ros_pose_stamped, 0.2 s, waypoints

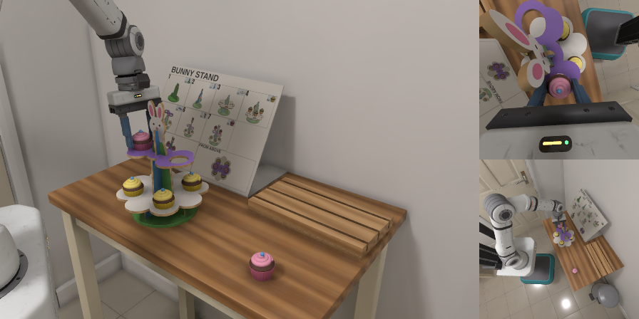R 408 297 172, 3 -15 -99, -98 -18 0, 49. Base. Camera 210 -640 553, 40 81 -42, 90 -44 0
pose: {position: {x: 0.4080, y: 0.2970, z: 0.1718}, orientation: {x: 0.765, y: -0.639, z: 0.062, w: 0.049}}
gripper: {position: 0.0494}
base: {forward: 0.0000, left: 0.0000, turn_left: 0.000}

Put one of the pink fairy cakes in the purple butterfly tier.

pose: {position: {x: 0.4081, y: 0.2971, z: 0.1702}, orientation: {x: 0.765, y: -0.639, z: 0.062, w: 0.049}}
gripper: {position: 0.0471}
base: {forward: -0.0002, left: 0.0000, turn_left: 0.001}
